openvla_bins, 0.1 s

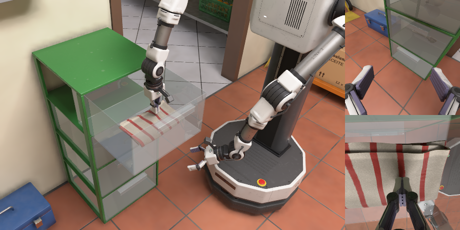R -70 -23 1331, 1 71 71, 72 -50 48, 0. L 77 200 1433, -90 23 37, 15 -64 75, 96. Camera 1580, 4 -76 -65

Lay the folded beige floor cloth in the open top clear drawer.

116 137 118 118 122 135 1 128 128 128 128 128 128 255
